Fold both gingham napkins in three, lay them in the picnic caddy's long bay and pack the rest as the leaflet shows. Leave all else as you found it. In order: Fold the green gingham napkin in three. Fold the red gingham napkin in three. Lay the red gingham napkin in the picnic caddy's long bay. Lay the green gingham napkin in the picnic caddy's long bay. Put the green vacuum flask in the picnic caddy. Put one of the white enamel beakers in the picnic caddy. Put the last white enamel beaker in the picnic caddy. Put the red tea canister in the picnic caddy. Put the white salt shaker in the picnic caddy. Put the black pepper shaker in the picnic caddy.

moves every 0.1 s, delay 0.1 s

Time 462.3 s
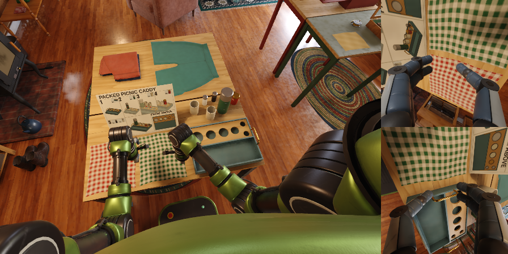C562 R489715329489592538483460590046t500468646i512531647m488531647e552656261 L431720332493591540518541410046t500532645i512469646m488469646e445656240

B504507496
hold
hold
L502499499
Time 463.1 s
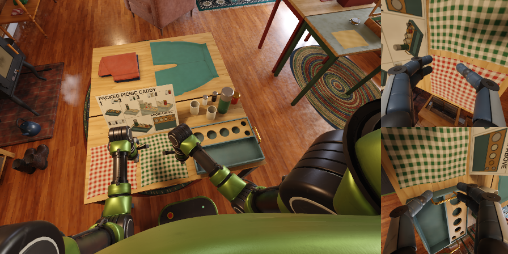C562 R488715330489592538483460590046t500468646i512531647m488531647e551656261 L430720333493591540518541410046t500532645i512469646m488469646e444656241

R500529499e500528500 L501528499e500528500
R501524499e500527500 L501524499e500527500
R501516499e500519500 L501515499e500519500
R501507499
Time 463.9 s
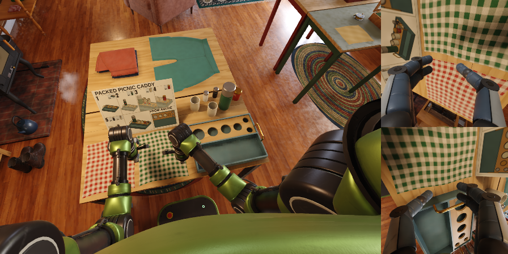C562 R488715330489592538483460590046t500468646i512531647m488531647e551656261 L430720332493591540518541410046t500532645i512469646m488469646e444656241

hold
R498496506499500499500
R495496515
R491508530497501497500
R489523541496502496500
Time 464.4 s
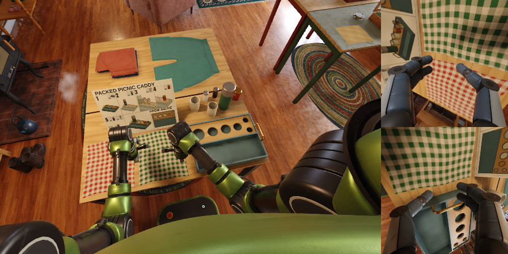C562 R486715334490592537483461591046t500468646i512531647m488531647e547656265 L430720333492591540518541410046t500532645i512469646m488469646e444656241

R489531539
R492530529497501498500
R496521516
hold
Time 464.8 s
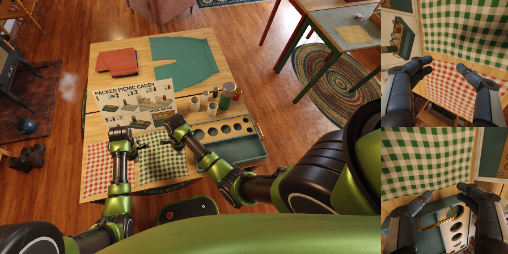C562 R484724344493594534483466592046t500468646i512531647m488531647e539654275 L430720332493591540518541410046t500532645i512469646m488469646e444656240

hold
hold
hold
hold
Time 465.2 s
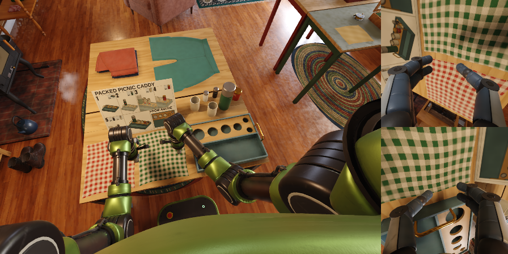C562 R483725345493594534483466592046t500468646i512531647m488531647e538654277 L430720332493591540518541410046t500532645i512469646m488469646e444656241

hold
R501504500e499504501 L500504499e500504501
R501509499e499509501 L501509499e500510501
R501512499e499513501 L501512499e500513501
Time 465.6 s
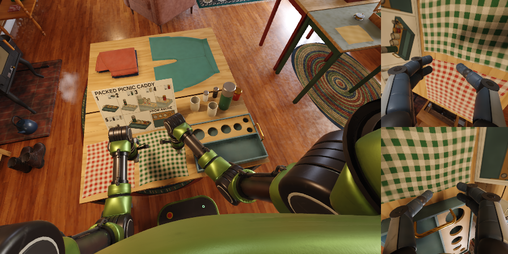C562 R484726345493594534483466592046t500468646i512531647m488531647e539654276 L430720332493591540518541410046t500532645i512469646m488469646e444656240

R500510499e499511501 L501509499e500511501
hold
hold
hold
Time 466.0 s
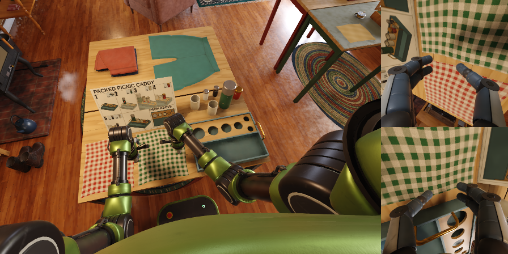C562 R483725345493594534483466592046t500468646i512531647m488531647e538654276 L430720332493591540518541410046t500532645i512469646m488469646e444656240

L500500499
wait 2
R502505504496500499500 L501509506495500499500
R503511509491500498500 L502520513488500498500
R503518516486500496500 L503531521481501497500
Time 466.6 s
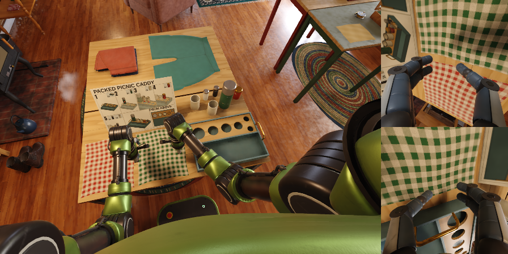C562 R484727346494595530483469593046t500468646i512531647m488531647e537653280 L430723334493593536518536409046t500532645i512469646m488469646e443655245

R503523520482500496500 L503537526477501496500
R502525518482500496500 L502536523478501496500
R502523512484500497500 L502532517480500496500
R501520506487500498500 L502525508485500497500
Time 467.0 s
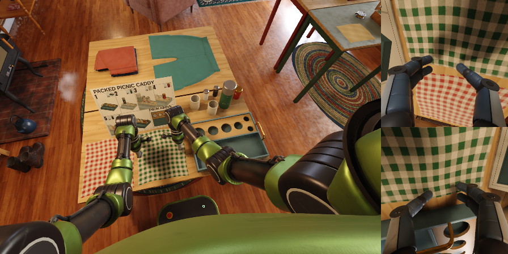C563 R485735351498599512482488598046t500468646i512531647m488531647e528646294 L431735340498599512518513403046t500532645i512469646m488469646e440649269

R501516501490500498500 L502519502489500498500
R501510499 L501511498
L501505498497500499500
hold
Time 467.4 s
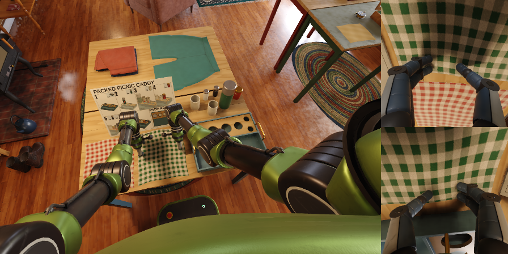C562 R484739352500600503482497598045t500469645i512531647m488531647e522639305 L431739342499600503519503402044t500530645i512469646m488469646e438643281

Lt500502501
Lt500503501
Rt500497501
Rt500503501i500495500m500495500 Lt500498501i500504500m500504500
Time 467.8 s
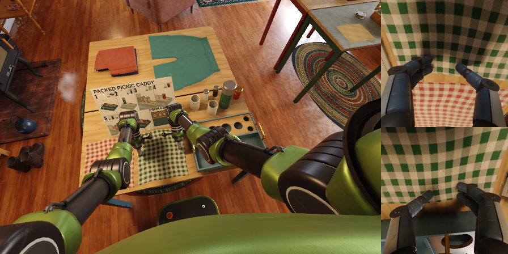C562 R484739352500600502482498598045t500469645i512531647m488531647e522638306 L431739342500600502519502402045t500530645i512469646m488469646e438643282

Rt500504501i500494500m500494500 Lt500497501i500505500m500505500
Ri500494499m500494499 Lt500496501
Rt500505500i500494500m500494500 Lt500496500i500505500m500505500
Rt500505500i500494500m500494500 Lt500496500i500504500m500504500
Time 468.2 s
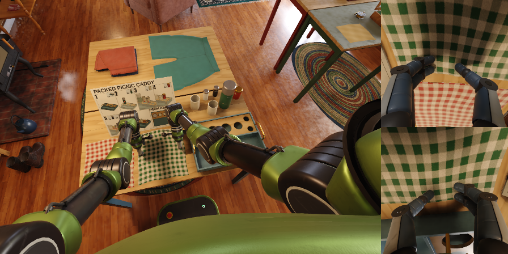C562 R484739352500600502482498598036t500472646i512525647m488525647e522638306 L431739342500600501519501402037t500528645i512474646m488474646e438643283

Rt500505500i500495500m500495500 Lt500496500i500505500m500505500
Rt500505500i500494500m500494500 Li500504500m500504500
Rt500505500i500494500m500494500 Lt500496500i500504500m500504500
Rt500505500i500495500m500495500 Lt500496500i500504500m500504500
